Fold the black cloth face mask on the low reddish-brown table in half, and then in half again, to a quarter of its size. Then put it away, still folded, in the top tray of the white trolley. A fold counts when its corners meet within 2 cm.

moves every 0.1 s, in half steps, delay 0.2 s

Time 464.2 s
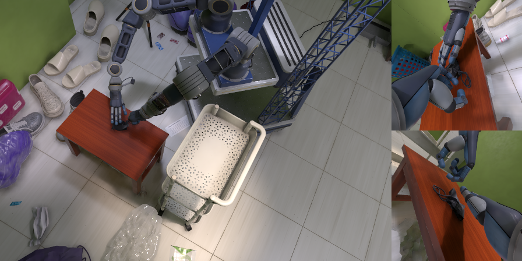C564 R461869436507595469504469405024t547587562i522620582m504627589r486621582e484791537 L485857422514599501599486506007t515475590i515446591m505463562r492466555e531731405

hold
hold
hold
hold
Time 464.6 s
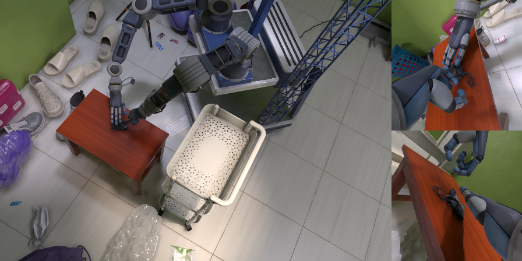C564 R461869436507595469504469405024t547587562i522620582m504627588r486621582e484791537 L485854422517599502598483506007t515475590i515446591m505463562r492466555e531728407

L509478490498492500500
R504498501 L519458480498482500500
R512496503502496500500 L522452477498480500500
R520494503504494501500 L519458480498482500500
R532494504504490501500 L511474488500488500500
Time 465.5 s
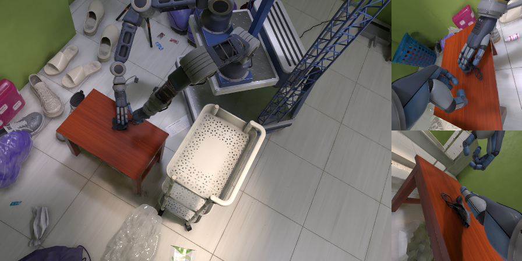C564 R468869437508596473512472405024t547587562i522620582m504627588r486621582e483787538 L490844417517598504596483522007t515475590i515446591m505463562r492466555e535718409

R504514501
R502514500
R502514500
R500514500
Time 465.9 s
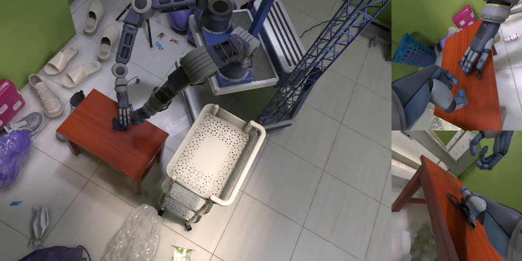C564 R470872437509596473513472405024t547587562i522620582m504627588r486621582e484790537 L490844417517598504596483522007t515475590i515446591m505463562r492466555e535718409

R500516500
R500516500
R500514500
R500510500
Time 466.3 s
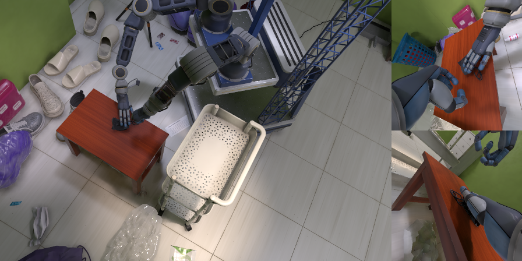C564 R469876437509596473513472405024t547587562i522620582m504627588r486621582e485793536 L490844417517598503596483522007t515475590i515446591m505463562r492466555e535718409

R502506500
hold
R500500502
hold
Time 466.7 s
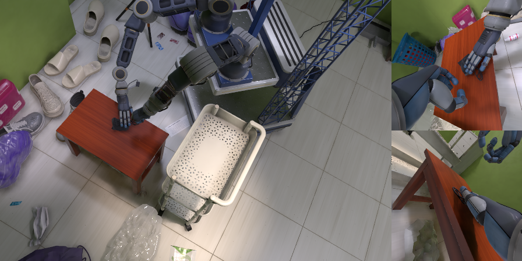C564 R470878437509596473513472405024t547587562i522620582m504627588r486621582e486795536 L490844417517598504596483522007t515475590i515446591m505463562r492466555e535718409

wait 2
R500496500m500502497
R500494500
R500492500
R502490500
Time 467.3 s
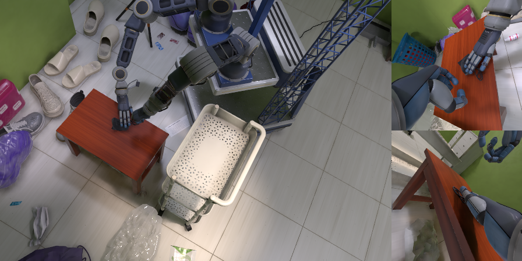C564 R469878437509596473513472405024t547587562i522620582m504627588r486621582e486795536 L490844417517598504596483522007t515475590i515446591m505463562r492466555e535718409

R502488500m500502497
R500488500
R500490500
R500488500
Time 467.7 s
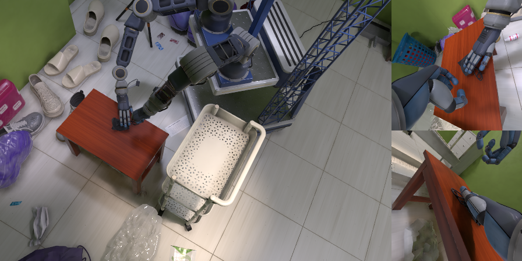C564 R469876437509596473513472405024t547587562i522620582m504627588r486621582e485793536 L490844417517598504596483522007t515475590i515446591m505463562r492466555e535718409

R500484502
R497478503
R495476505
R490476506
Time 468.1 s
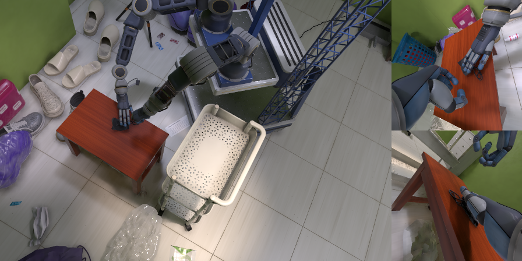C564 R469873438509596473513472405024t547587562i522620582m504627588r486621582e484790537 L490844417517598504596483522007t515475590i515446591m505463562r492466555e535718409

R480478516502502500500
R468482529
R458488537502504500500
R453490540502506500500
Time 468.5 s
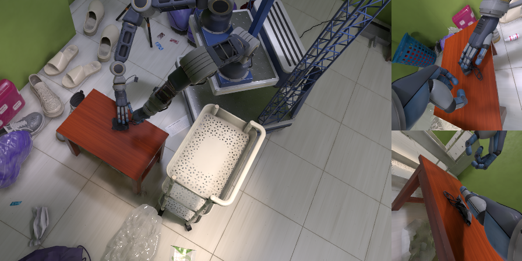C564 R465869440508596474512473404024t547587562i522620582m504627588r486621582e483787540 L490844417517598504596483522007t515475590i515446591m505463562r492466555e535718409

R461494534502506500500
R474496524
R487496513
hold
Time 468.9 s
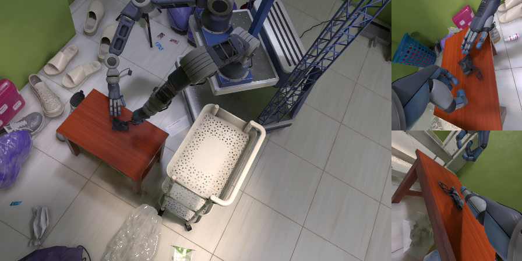C564 R456867448507597475508475404024t547587562i522620582m504627588r486621582e483786544 L490844417517598504596483522007t515475590i515446591m505463562r492466555e535718409

hold
hold
L500500500
L498506500498502501500
L497516497495502503500e482514508
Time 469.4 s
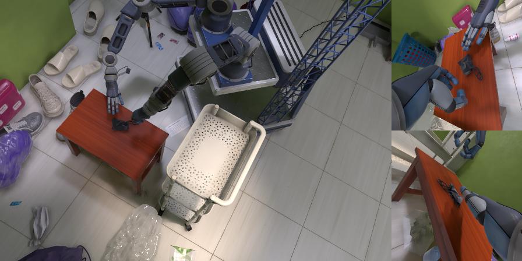C564 R455867449507597475508475404024t547587562i522620582m504627588r486621582e483786544 L489844417517598504596483522007t515475590i515446591m505463562r492466555e535718409

L493526496492502506500e467522517
L486534499492506508500e458530521
L485538504493510511500e453536526
L483540510495512513500e452540530
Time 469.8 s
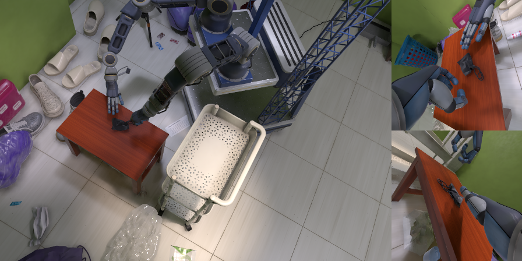C564 R455867449507597475508475404024t547587562i522620582m504627588r486621582e483786544 L487850416513599498597487520007t515475590i515446591m505463562r492466555e529723412

L483538519499514514500e453540532
L488532526503516513500e457536533
L491526527506516510500e463530532
L497518522507512506500e476524521
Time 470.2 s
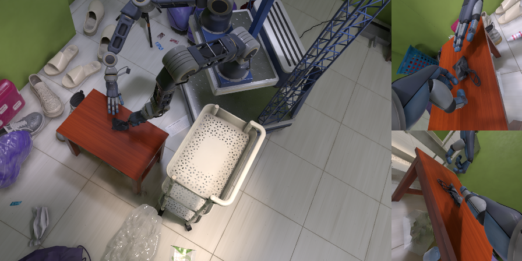C564 R455867449507597475508475404024t547587562i522620582m504627588r486621582e483786544 L483859419503600497600497509007t515475590i515446591m505463562r492466555e519731419

L501510515503506503500e487514513
L501502506501502502500e495504505
hold
L500498500500500500500
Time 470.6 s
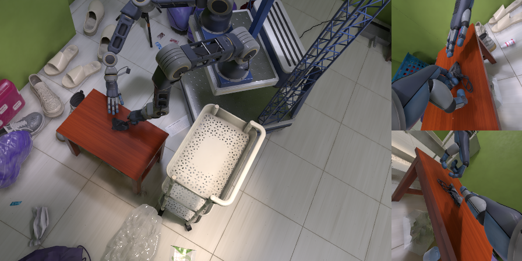C564 R455867449507597475508475404024t547587562i522620582m504627588r486621582e483786544 L483862423500600500600500503007t515475590i515446591m505463562r492466555e516734422

hold
L500500500
L502508500t500498500i500502500m500500499
L502518500t500500501i500501501m499500500
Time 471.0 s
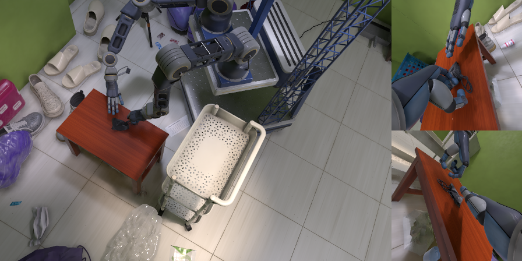C564 R455867449507597475508475404024t547587562i522620582m504627588r486621582e483786544 L483862423500600500600500503007t515475590i515446591m505463562r492466555e516734422

L500526500t500498500i500502500
L500532500t500501500i500500501m500500501
L502528500i500499500
L500520500t500501500
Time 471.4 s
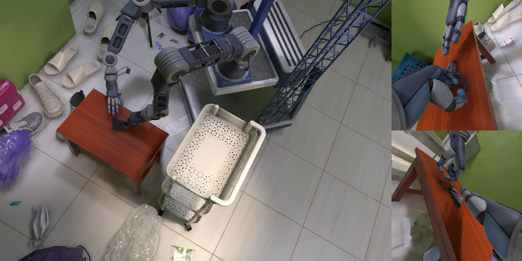C564 R455867449507597475508475404024t547587562i522620582m504627588r486621582e483786544 L483868423500600500600500503005t515473590i515447592m505463562r492466555e514740421

L500514500
L502512500
L502510500i500501500
L500508500
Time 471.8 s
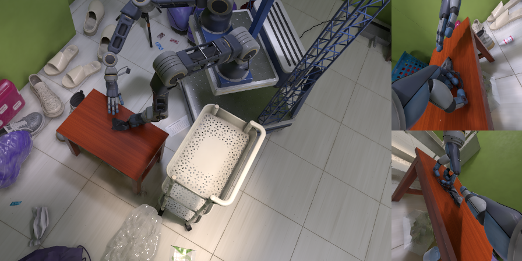C564 R455867449507597475508475404024t547587562i522620582m504627588r486621582e483786544 L483872423500600500600500503007t515474590i515446592m505463563r492466555e513744421

hold
hold
Lt500496500i500504501
hold
Rm500501498 Li501504500
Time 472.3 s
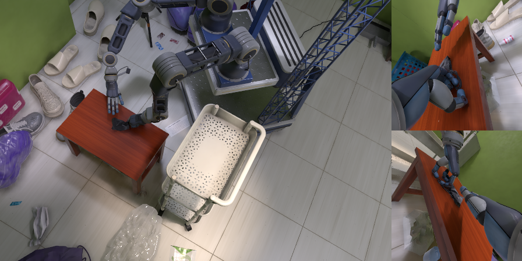C564 R455867449507597475508475404025t547587562i522620582m504628587r486621582e483786544 L482872423500600500600500503005t515474590i515448591m505463563r492466555e513745421

L504500501t500497500i501505500
Rm500502497
Rm500502497 Lt500497500i500504500
Lt500497500i500504500
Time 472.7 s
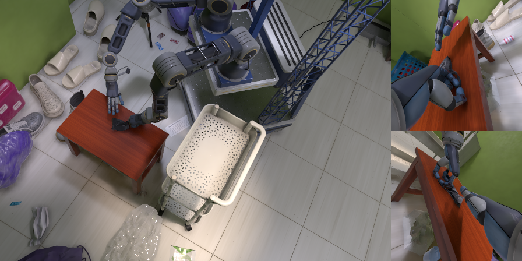C564 R455867449507597475508475404024t547587562i522620582m504627589r486621582e483786544 L482872423500600500600500503000t515470590i516453591m505463563r492466555e513745421

Lt500497500i500504500
Lt500496500i501504500
Li500500501
Lt500495499
L504502501t500497498i500503499m500500499
Lt501495497i501506497m500500497r500500498
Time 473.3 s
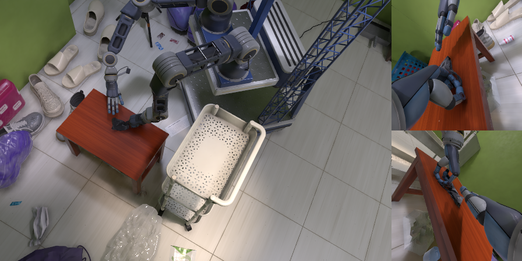C564 R455867449507597475508475404024t547587562i522620582m504626589r486621582e483786544 L483872423500600500600500503000t515467592i516455592m505463563r492466555e513745421

L502500500t501495496
Lm500500497r500500497
Lm500500497
Lr500500498
L502500500m500500497r500500498
Lr500500498
Lm500500497r500500498
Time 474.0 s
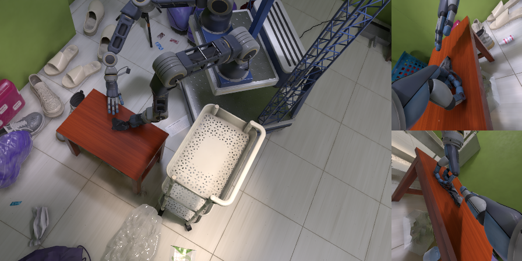C564 R455867449507597475508475404024t547587562i522620582m504626589r486621582e483786544 L483872423500600500600500503000t515467591i516456592m505463557r492466551e513745421

Lr500500498
L500498500m500500498r500499498
L502498500m500499498
L502496500r500499499
L502492500r500499499
L500488500
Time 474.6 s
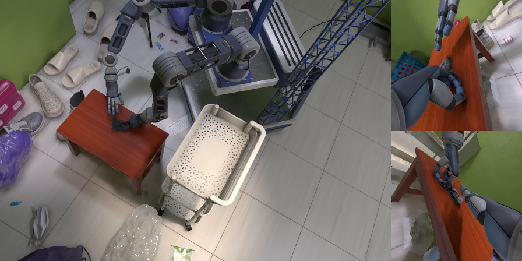C564 R455867449507597475508475404024t547587562i522620582m504626589r486621582e483786544 L483872423500600500600500503000t515467591i516456592m505462553r492465548e513744421

L498484500r500499499
L498480500
L500482500
L500488500
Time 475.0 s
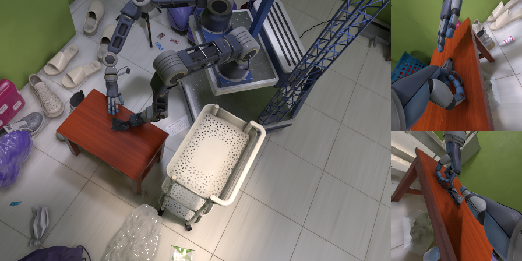C564 R455867449507597475508475404024t547587562i522620582m504627589r486621582e483786544 L483869423500600500600500503000t515467591i516456592m505462553r492464547e514741421

L500494500
hold
hold
R496500516500504502500
R490500535501506502500 L500496500
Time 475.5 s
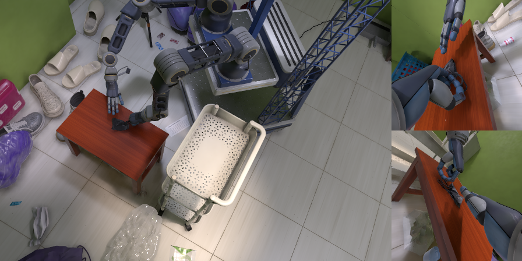C564 R455867449507597475508475404024t547587562i522620582m504627589r486621582e483786544 L482868423500600500600500503000t515467591i516456592m505462553r492464547e514740421

R484498550503506503500 L498488500
R480498557503508505500 L496478501
R477498560505510505500 L492468500500498500500
R473500559505508505500 L486462499
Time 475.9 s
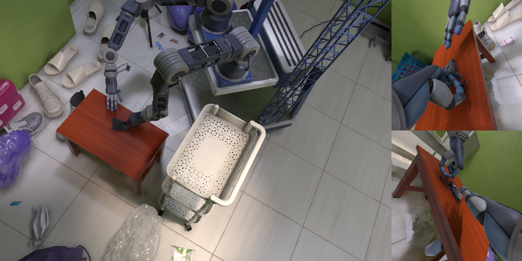C564 R453867457504597476505476403024t547587562i522620582m504627589r486621582e484784552 L482866423500600500600500503000t515467591i516456592m505462553r492464547e515738422

R463498551503504503500 L484462500
R451496540504500501500 L480464499
R444496528506496501500 L478464499
R442496517504496501500 L478466499
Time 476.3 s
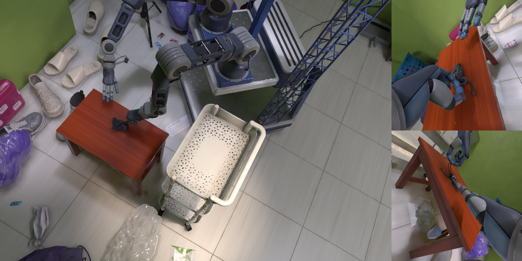C564 R445867469501598479501479402024t547587562i522620582m504627588r486621582e485783557 L479858423500600500600500504000t515467591i516456592m505462553r492464547e516731423

R452496511502496500500 L476468498
R465496508502496500500 L472468497
R481496504 L469470499
L469474499
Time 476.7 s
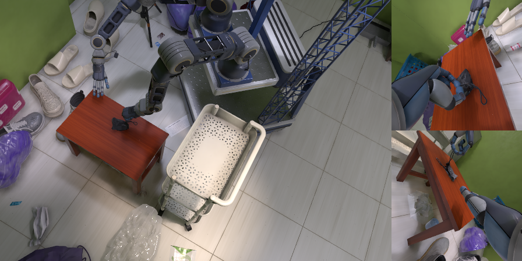C564 R434867473501598482504482402024t547587562i522620582m504627588r486621582e484785550 L473851422500600500600500504000t515467591i516456592m505462553r492464547e518725425

L467476498
L466478498
L464480497
Rm500502497 L464482495
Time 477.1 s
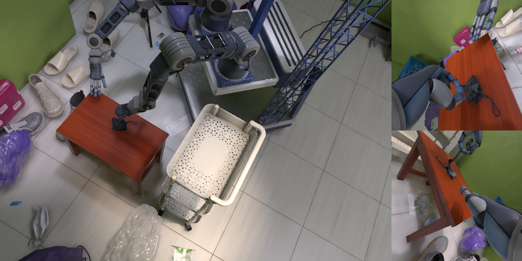C564 R432867473501598482504482402024t547587562i522620582m504627588r486621582e484785549 L466846422500600500600500504000t515467591i516456592m505462553r492464547e518723426

L464486495
L462488497
L462490497
L461494499
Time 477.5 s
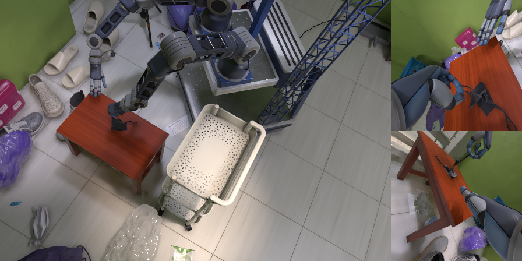C564 R432867473501598482504482402024t547587562i522620582m504627588r486621582e484785549 L458843421500600500600500504000t515467591i516456592m505462553r492464547e518723426

L461498499
L462500497
L462502497
L462504497
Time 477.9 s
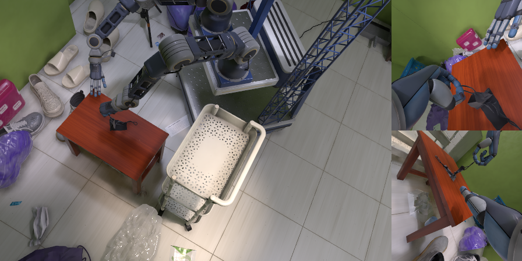C564 R432867473501598482504482402024t547587562i522620582m504627589r486621582e484785549 L449842420500600500600500504000t515467591i516456592m505462553r492464547e517727425

L462506497
L462510497
L464512497
L464512497
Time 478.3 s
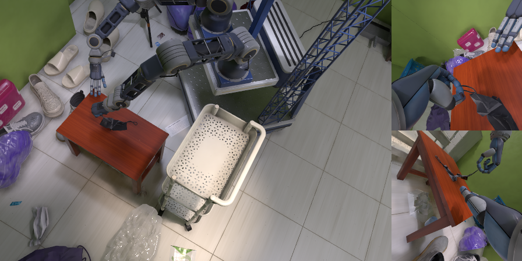C564 R432867473501598482504482402024t547587562i522620582m504627589r486621582e484785549 L440844420500600500600500504000t515467591i516456592m505462553r492464547e514733424

L466514498
L466516498
L467520498
L469522499
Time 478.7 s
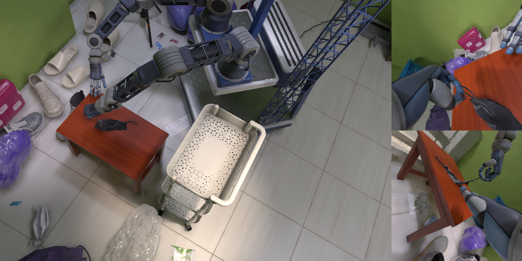C564 R432867473501598482504482402024t547587562i522620582m504627589r486621582e484785549 L432847419500600500600500504000t515467591i516456592m505462553r492464547e512742424

L472526497
L474528498
L478530499
L477530501
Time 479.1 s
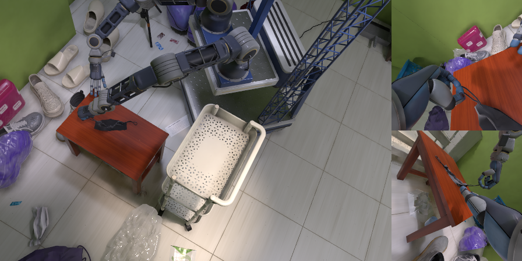C564 R432867473501598482504482402024t547587562i522620582m504627589r486621582e484785549 L425853418501600500600499504000t515468591i516456592m505462553r492464547e510753424

L482528500
L486526499
L488524499
L490522500
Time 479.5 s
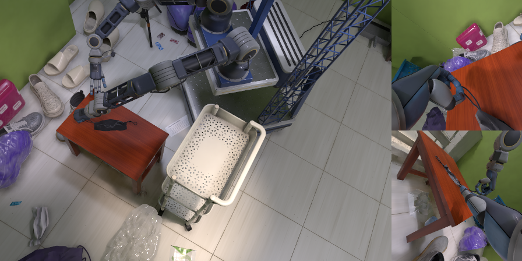C564 R432867473501598482504482402024t547587562i522620582m504627588r486621582e484785549 L421860418500600500600500504000t515468591i516456592m505462553r492464547e510764425

L490522500
L490522500
L492522500
L492522498
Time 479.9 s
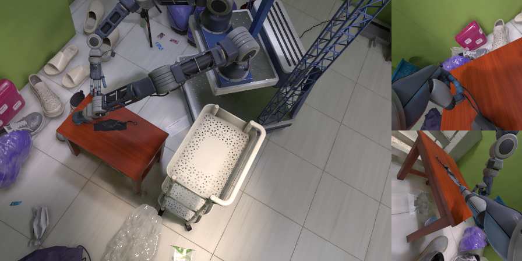C564 R432867473501598482504482402024t547587562i522620582m504627588r486621582e484785549 L418866418500600500600500504000t515468591i516456592m505462553r492464547e509773427

L494518499
L496512499
L498504501
hold
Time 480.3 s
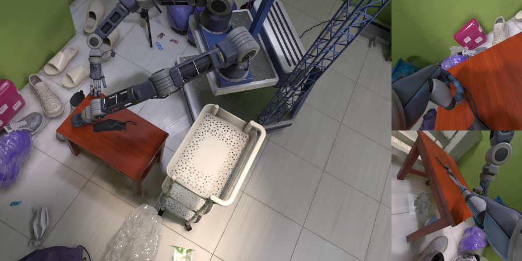C564 R432867473501598482504482402024t547587562i522620582m504627588r486621582e484785549 L416871418500600500600500504000t515468591i516456592m505462553r492464547e510781429

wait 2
Lt500495497i500504498m500500501r500500501
Lt500500498i500498499m500501504r500501504
Lt500506499i499492500m500500505r500501504
Lt500507500i499490500m500501505r500502506
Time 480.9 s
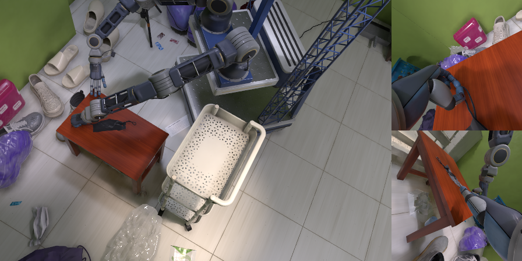C564 R432867473501598482504482402024t547587562i522620582m504627588r486621582e484785549 L416871418500600500600500504000t515468591i516456592m505462553r492464547e510781430

Lt500507501m500500503r500501506
Lm500500504r500501504
Lt500501500m500500504
hold
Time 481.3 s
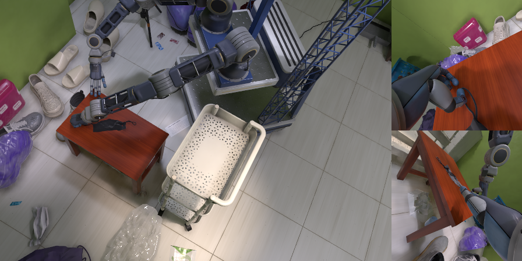C564 R432867473501598482504482402024t547587562i522620582m504627588r486621582e484785549 L416871418500600500600500504007t515474591i515446591m505463559r492466555e510781430

hold
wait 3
Rm500502497 L502494500
L502490500
L500484500
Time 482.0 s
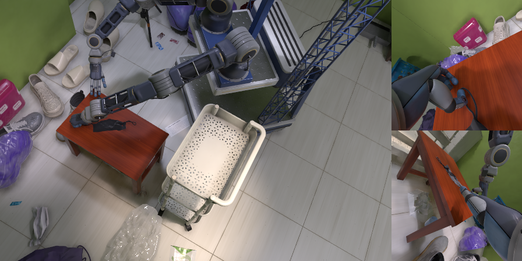C564 R432867473501598482504482402024t547587562i522620582m504627588r486621582e484785549 L416871418500600500600500504008t515475590i515446591m505463562r492466555e510781429

L500480500
Rm500502497 L500476500500498500500
L502476500
L508466502
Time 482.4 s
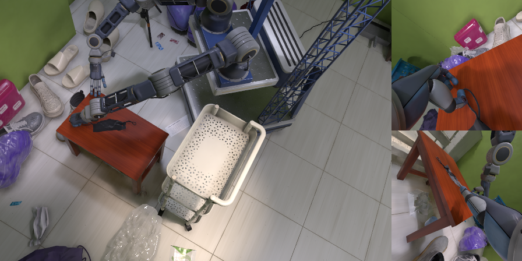C564 R432867473501598482504482402024t547587562i522620582m504627588r486621582e484785549 L416868418500600500600500504008t515475590i515446591m505463562r492466555e509777428

L518452502
L527444500
L533446500
L549454503
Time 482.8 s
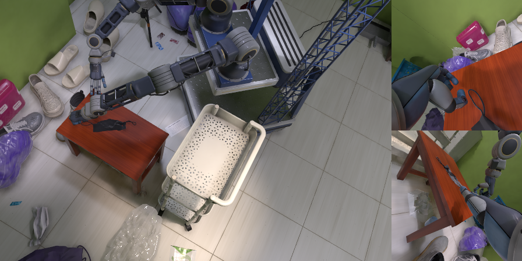C564 R432867473501598482504482402024t547587562i522620582m504627589r486621582e484785549 L418860418500600500600500505008t515475590i515446591m505463562r492466555e509762425

L574464508500498500500
L593474508
L599484509500496500500
L600488510
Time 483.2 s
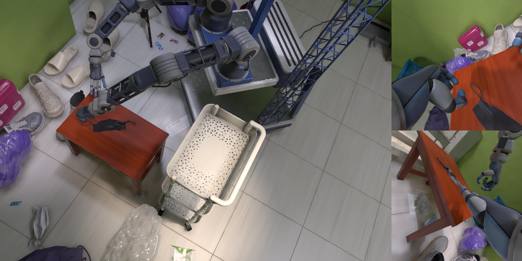C564 R432867473501598482504482402024t547587562i522620582m504627589r486621582e484785549 L431851419499600500600501506008t515475590i515446591m505463562r492466555e511741425

L600488510500498498500
L600490510500496498500e513448515
L598490511e511458515
L592498510500498500500
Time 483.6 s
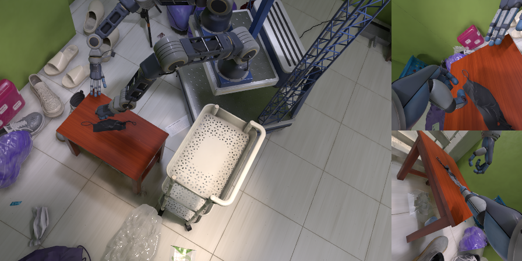C564 R432867473501598482504482402024t547587562i522620582m504627589r486621582e484785549 L453848421500600500600500508008t515475590i515446591m505463562r492466555e514727429

L580512509
L566524510
L555534509
L545534509
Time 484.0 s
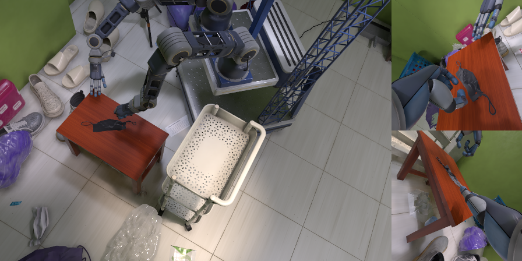C564 R432867473501598482504482402024t547587562i522620582m504627589r486621582e484785549 L472849423499600500600501510008t515475590i515446591m505463562r492466555e515724430

L532526506
L520516503
hold
hold
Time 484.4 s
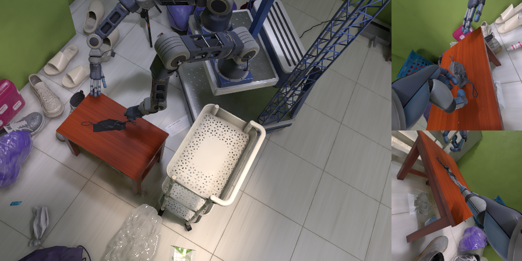C564 R432867473501598482504482402024t547587562i522620582m504627588r486621582e484785549 L480856424500600500600500510008t515475590i515446591m505463562r492466555e514729429

hold
L502512499500492500500i500501500
L503528497500484500500
L505542497500476500500
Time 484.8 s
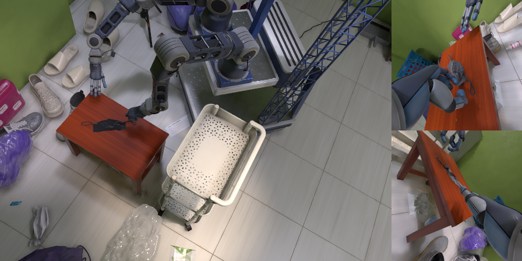C564 R432867473501598482504482402024t547587562i522620582m504627588r486621582e484785549 L481857424500600500599500511008t515475590i515446591m505463562r492466555e513730429

L505548497500474500500
L503542497500480500500
L503530497500488500500
L502524500
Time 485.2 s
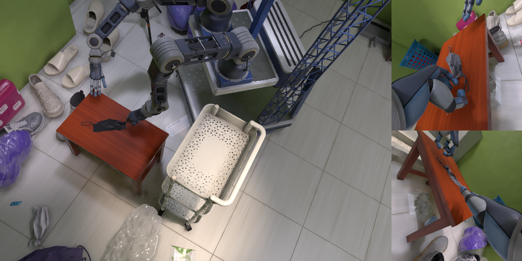C564 R432867473501598482504482402024t547587562i522620582m504627588r486621582e484785549 L482867424500600500596500527007t515475590i515446591m505463562r492466555e509740431

L502520500
L500514500
L500510500
hold
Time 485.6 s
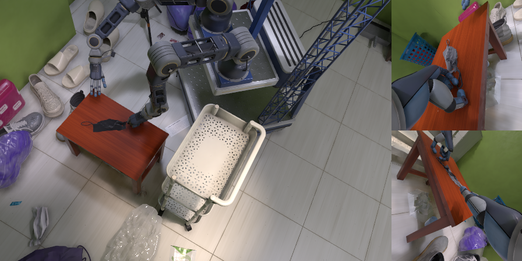C564 R432867473501598482504482402024t547587562i522620582m504627588r486621582e484785549 L482872423500600500595500531007t515475590i515446591m505463562r492466555e508745431

hold
hold
Lt500496500i500503502
hold
Li500503501
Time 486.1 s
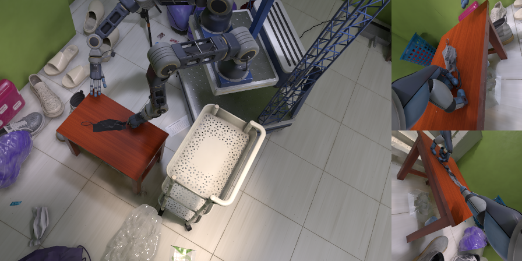C564 R432867473501598482504482402024t547587562i522620582m504627588r486621582e484785549 L482872423499600500595501531006t515474590i515448590m505463562r492466555e508745431

Lt500497500i500499501
L506502501
Lt500497500
Lt500497500
Lt500497500
Lt500497500
L503500503t500497500
